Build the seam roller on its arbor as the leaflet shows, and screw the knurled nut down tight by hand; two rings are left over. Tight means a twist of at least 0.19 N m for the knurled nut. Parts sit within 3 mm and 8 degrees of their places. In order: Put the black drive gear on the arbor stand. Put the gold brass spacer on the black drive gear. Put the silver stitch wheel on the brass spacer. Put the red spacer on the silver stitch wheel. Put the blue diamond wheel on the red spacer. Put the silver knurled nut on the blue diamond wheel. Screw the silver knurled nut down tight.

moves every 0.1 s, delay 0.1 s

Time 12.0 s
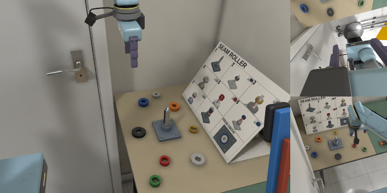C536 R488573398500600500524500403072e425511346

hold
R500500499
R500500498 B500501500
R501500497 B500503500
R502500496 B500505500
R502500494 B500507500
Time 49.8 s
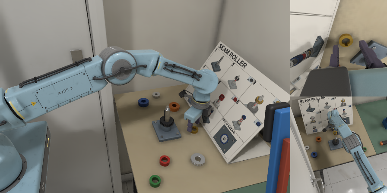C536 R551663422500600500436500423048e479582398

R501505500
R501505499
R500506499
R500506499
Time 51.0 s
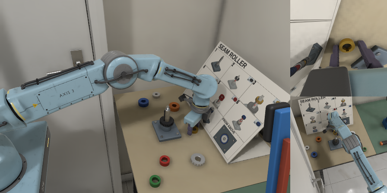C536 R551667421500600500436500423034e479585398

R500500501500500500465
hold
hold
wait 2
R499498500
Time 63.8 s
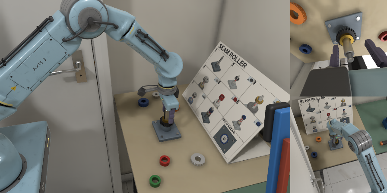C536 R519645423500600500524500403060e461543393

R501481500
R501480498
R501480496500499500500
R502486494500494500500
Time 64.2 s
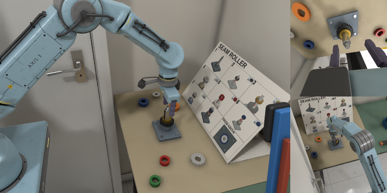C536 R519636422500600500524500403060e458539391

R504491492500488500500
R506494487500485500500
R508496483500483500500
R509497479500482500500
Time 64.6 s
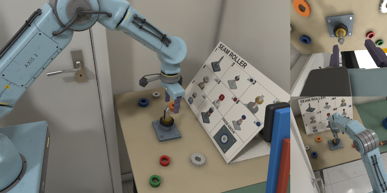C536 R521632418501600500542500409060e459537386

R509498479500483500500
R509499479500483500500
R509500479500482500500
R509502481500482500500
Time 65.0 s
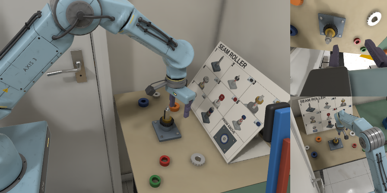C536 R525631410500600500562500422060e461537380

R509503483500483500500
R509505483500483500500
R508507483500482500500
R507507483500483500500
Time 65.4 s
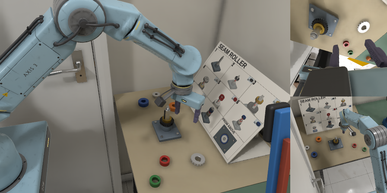C536 R529633401500600500583500444060e466539372

R507507483500483500500
R507507483500483500500
R508508484500482500500
R508509485500482500500
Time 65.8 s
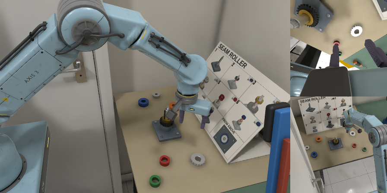C536 R532636393500600500595500468060e469541366

R508509486500483500500
R508510485500483500500
R507511485500483500500
R506514485500483500500
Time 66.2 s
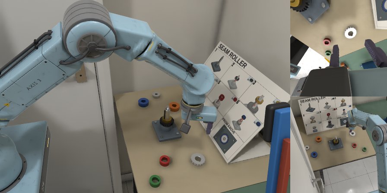C536 R536640387500600500600500495060e473545361

R505516486500483500500
R505517487500482500500
R504515489500483500500
R503516492500485500500
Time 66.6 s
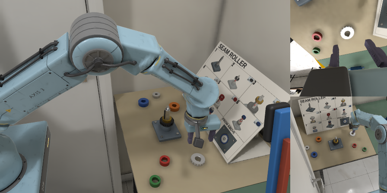C536 R538647381500600500598500521060e476550356

R503517494500488500500
R502518496500493500500
R500519497
R499518498
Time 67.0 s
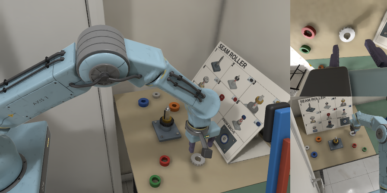C536 R539655378500600500593500536060e479555354

R500515499
R500511499
R500507500
R500504500
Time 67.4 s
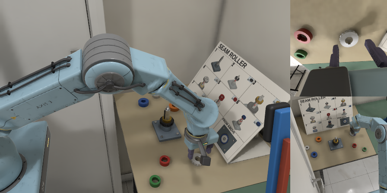C536 R539661378500600500593500535060e481558354

hold
hold
hold
R501501501
R501503501
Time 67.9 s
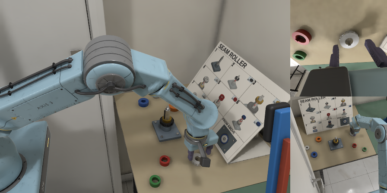C536 R539661378500600500594500535060e481559354

R501505500
R500506500
R500506500
R501506500
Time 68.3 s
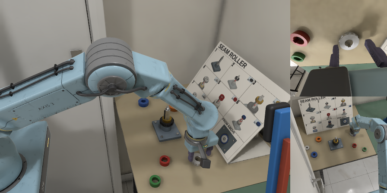C536 R539663378500600500594501535060e482560354

R501506500
R501506501
R501505501
R501504500
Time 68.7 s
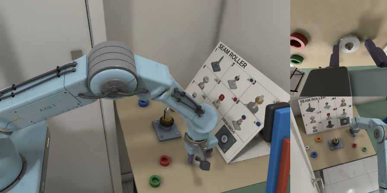C536 R539666378500600500593500536060e483562355

hold
hold
R500500500500500500460
R500500500500500500460
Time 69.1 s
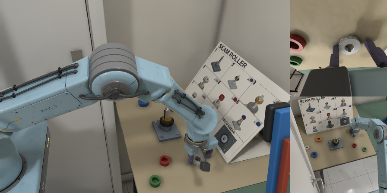C536 R540667378500600500593500535060e483563355

R500500500500500500460
R500500500500500500460
R500500500500500500490
R500500500500500500490
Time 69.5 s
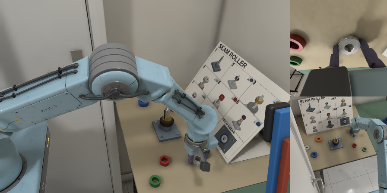C536 R540667378500600500593500536048e483563355

R500500500500500500490
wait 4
R500498500
R500496500
R500493500
R500491500
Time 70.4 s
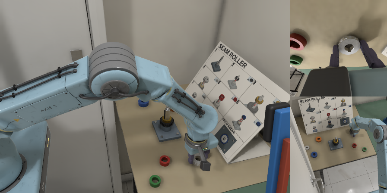C536 R540666378500600500593501535048e482562355

R500489500
R500488501
R500487501501501499500
R499487501501503500500
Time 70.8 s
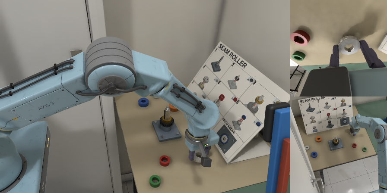C536 R540661379500600500594500535048e481558354

R499488501500506500500
R500488501500508500500
R500488501500509500500
R500488501500509500500
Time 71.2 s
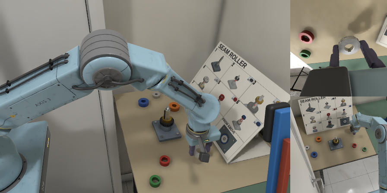C536 R539655379500600500597500524048e479555355

R500488503500510500500
R499488504500510500500
R498489505500509500500
R497489505499509500500
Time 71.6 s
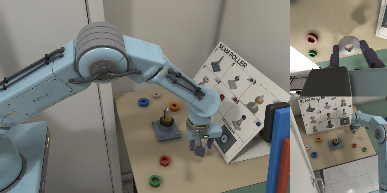C536 R539650380500600500600500510048e477552357

R497489505500510500500
R497490507500510500500
R497490507500509500500
R497491507500509500500
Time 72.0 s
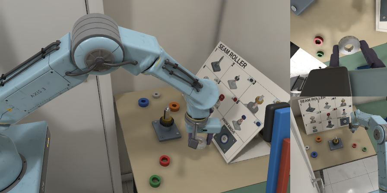C536 R538646383500600500600500495048e475548360

R497491507500510500500
R497492508500510500500
R497492507500509500500
R496492507500509500500
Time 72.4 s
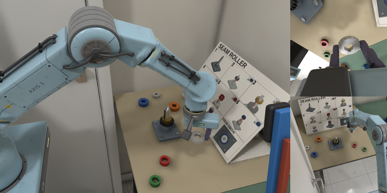C536 R536643386500600500598500482048e473546362

R496492508500509500500
R497492509500509500500
R497492509500510500500
R496492509500510500500
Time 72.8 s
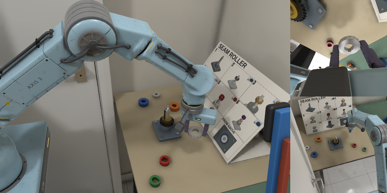C536 R535639390500600500594500466048e471543366

R496492509499509500500
R495493509499509500500
R495493511500510500500
R495493511500510500500
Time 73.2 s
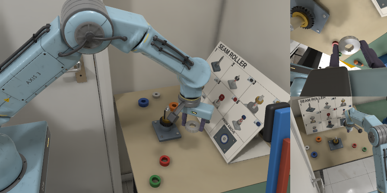C536 R533636394500600500588500453048e468541369

R496493510500509500500
R495494509500509500500
R494495509500510500500
R494496510500510500500
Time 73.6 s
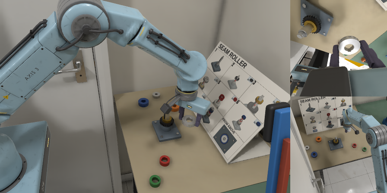C536 R530633399500600500580500440048e466539373

R495496511500509500500
R495497511500509500500
R494498510500509500500
R494499510500510500500
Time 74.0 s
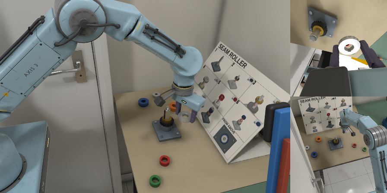C536 R528632403500600500571500429048e464538376

R495499511500510499500
R496499511500509500500
R496499511500509500500
R496500511500510500500
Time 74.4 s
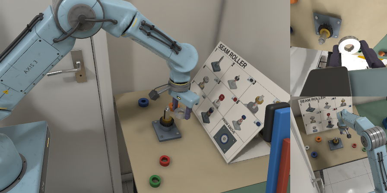C536 R526632408500600500560500420048e462538380

R495500511499510500500
R495499511500509500500
R495500511500509500500
R495500511500510500500
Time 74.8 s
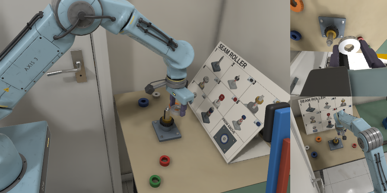C536 R524632413500600500547500412048e461538384

R494501511500510500500
R494500510500509500500
R495499510500509500500
R496499510500509500500
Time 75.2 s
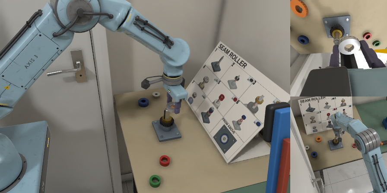C536 R521632417500600500533500406048e459538388

R496500511500508500500
R496500510500507500500
R496501509
R497501507
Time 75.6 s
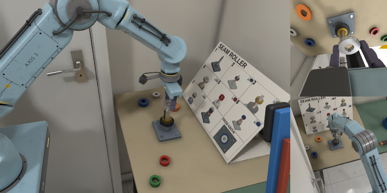C536 R520633422500600500524500403048e458538391

R498501505
R499500504
R499500502
hold
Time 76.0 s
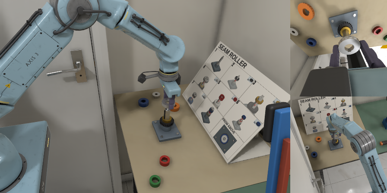C536 R519633424500600500524500403048e457539392

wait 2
R500500500
R500501500
R500503500
R500504500
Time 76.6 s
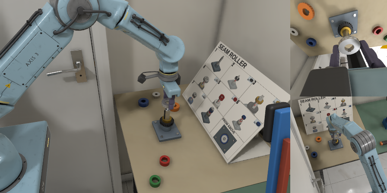C536 R519633424500600500524500403048e458539392

R500505500
R500505500
R500504500
R499504500
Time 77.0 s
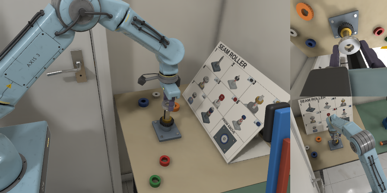C536 R519636424500600500524500403048e458540392

R499504500
R500504500
R500504500
R500503499
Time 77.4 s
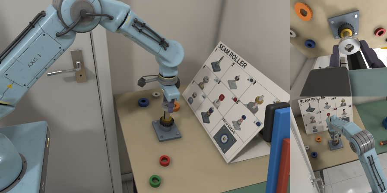C536 R519637424500600500524500403048e459540393

R500502499
R500501500
R499502500
R499502500
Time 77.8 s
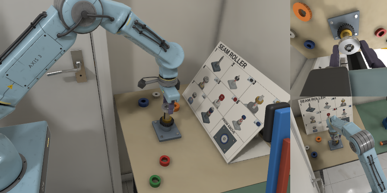C536 R519639423500600500524500403048e459541393

R500502500
R500502501
hold
R499502500
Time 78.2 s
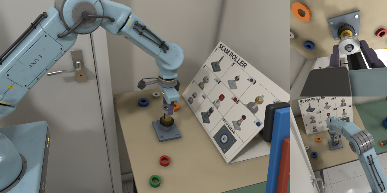C536 R519640424500600500524500403048e459541393

R499502500
R500503500
R500503501
R499504501
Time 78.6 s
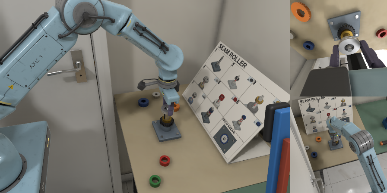C536 R519641424500600500524500403048e460542393

R499505501
R499505501
R499505501
R499505501
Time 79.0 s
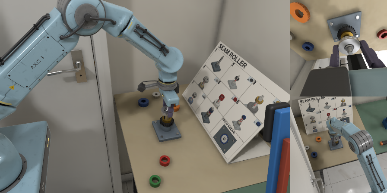C536 R519643423500600500524500403048e461543394

R499505501
R499504501
R499504501
R499505501
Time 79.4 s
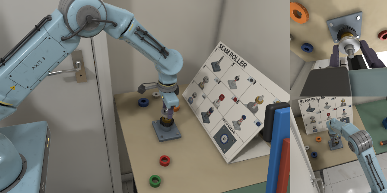C536 R519645423500600500524500403048e461544394

R499505501
R499505501
R499505501
R499505501
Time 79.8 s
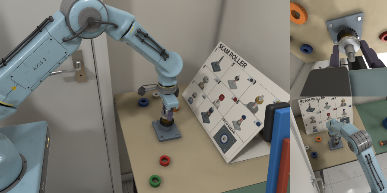C536 R519647424500600500524500403048e462545394

R499505501
R500505501
R500505501
R500503500
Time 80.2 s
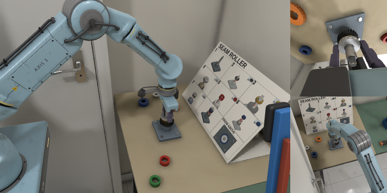C536 R519649424500600500524500403048e463547395

hold
hold
R500500500500500500514
R500500500500500500511
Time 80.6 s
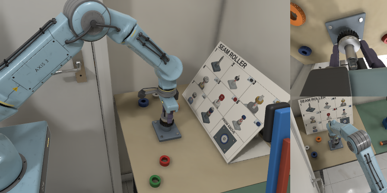C536 R519650424500600500524500403048e463547395

hold
hold
R500500500
R500500501
R500500502
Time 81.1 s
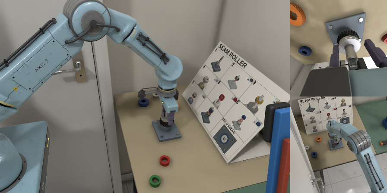C536 R519650424500600500524500403059e463547395

R500499502
R500498502
R500498502
hold
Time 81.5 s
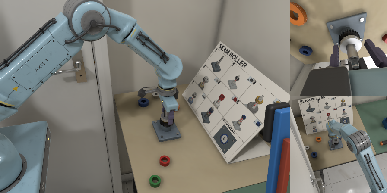C536 R519649425500600500524500403059e463547395

hold
hold
R499497499
R499493499
R499490500
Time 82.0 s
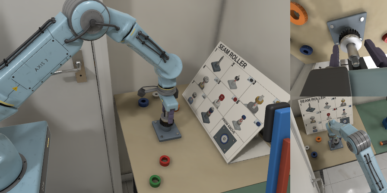C536 R519648425500600500524500403059e462546395

R500488501
R500484501
R500481501
R499478499
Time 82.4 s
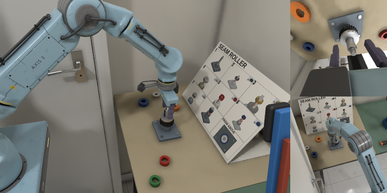C536 R518641425500600500524500403059e460542394

R499478496
R500481493
R499488492
R499493489500499500500
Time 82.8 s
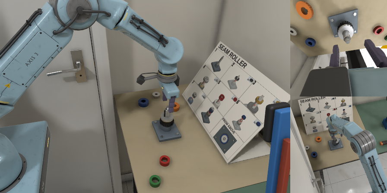C536 R518633422500600500524500403059e457538391

R498497484
R498499479500499500500
R499499476500499500500
R498500477
